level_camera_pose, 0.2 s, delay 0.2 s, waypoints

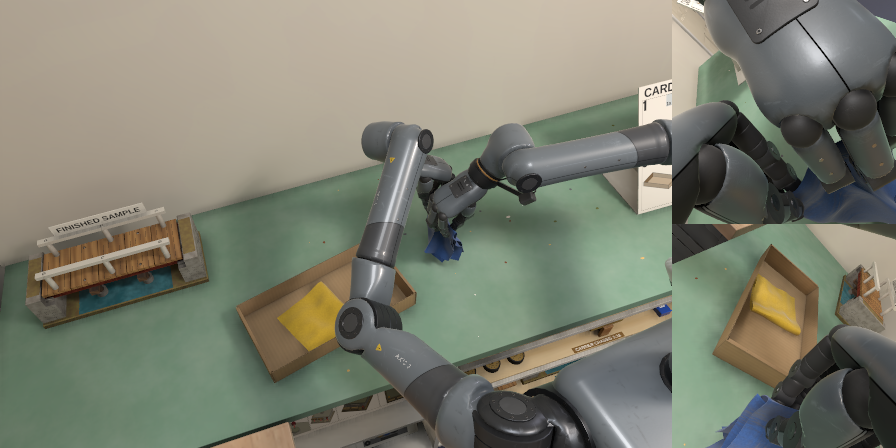R 175 887 702, -3 99 10, -95 1 -30, 1, tips 16 37 123, 24 54 125, 6 56 124, -13 53 122. L 152 886 775, 1 100 -3, -95 0 -30, 0, tips 16 -35 125, 24 -50 125, 6 -51 126, -13 -48 121. Camera 1027, -5 77 63, 100 7 0
R544722426497599510405501470001t500500500i500500500m500500500r500500500 L538722444501600497405500470000t500500500i500500500m500500500r500500500

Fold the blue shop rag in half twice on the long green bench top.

R544727424497599510405500469000t502514495i499491496m500497499r500497498 L538726442501600497405500470000t503479493i499511496m500508496
